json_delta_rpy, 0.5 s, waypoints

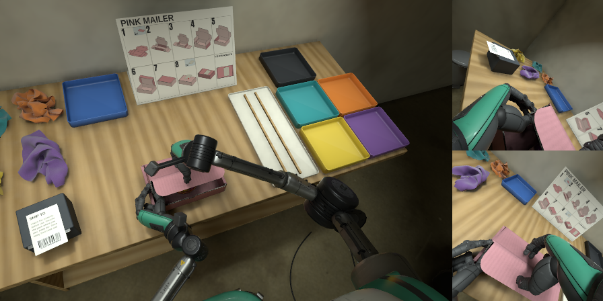R 528 6 960, -14 -1 -99, 99 5 -14, 44, tips 15 17 124, 24 76 125, 6 76 126, -10 40 66, -21 39 60. L 527 101 896, 95 -18 -25, -15 -98 13, 0, tips 14 -39 124, 27 -50 125, 8 -53 124, -10 -43 56, -22 -42 51. Base. Camera 185 103 1654, 45 -29 -84, -35 -93 13

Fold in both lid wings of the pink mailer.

{"right": {"position": {"x": -0.8, "y": 0.1, "z": -4.4}, "rotation": {"roll": 0.2, "pitch": -0.1, "yaw": -0.1}, "thumb": {"thumb_x": 0.2, "thumb_y": -0.4, "thumb_z": -0.1}, "index": {"index_x": 0.0, "index_y": 0.0, "index_z": 0.7}, "middle": {"middle_x": 0.0, "middle_y": 0.2, "middle_z": -0.1}, "ring": {"ring_x": 0.0, "ring_y": -0.1, "ring_z": -0.4}, "little": {"little_x": 0.2, "little_y": 0.0, "little_z": 0.1}}, "left": {"position": {"x": 0.1, "y": -0.7, "z": -0.8}, "rotation": {"roll": 0.3, "pitch": 0.1, "yaw": -0.2}, "thumb": {"thumb_x": -2.0, "thumb_y": -31.1, "thumb_z": -15.0}, "index": {"index_x": -7.3, "index_y": 13.7, "index_z": -6.6}, "middle": {"middle_x": -2.1, "middle_y": 10.7, "middle_z": -4.9}, "ring": {"ring_x": -0.1, "ring_y": -0.3, "ring_z": -0.2}, "little": {"little_x": 0.8, "little_y": 0.9, "little_z": 0.7}}, "base": {"forward": -0.1, "left": 0.0, "turn_left": 0.0}}
